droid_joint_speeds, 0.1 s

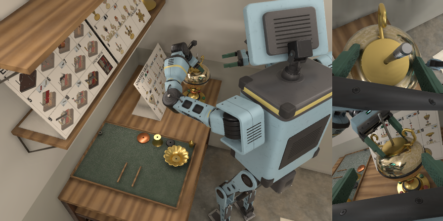R joints 33 36 -24 123 67 -50 -1, 462 -95 324, 53 81 -25, 79 -58 -20, 110. L joints 76 18 -55 70 87 -81 -44, 557 27 274, 2 -62 -79, -100 -4 0, 90. Torso joints 517. Base. Camera -439 818 1274, 58 -34 -74, -51 -86 -1

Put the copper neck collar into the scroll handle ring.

[0.00, 0.00, 0.00, 0.00, 0.00, 0.00, 0.00, 0.00, 0.07, 0.06, 0.06, 0.05, 0.06, -0.11, 0.04, 0.18, 0.000, 0.000, 0.000, 0.00]
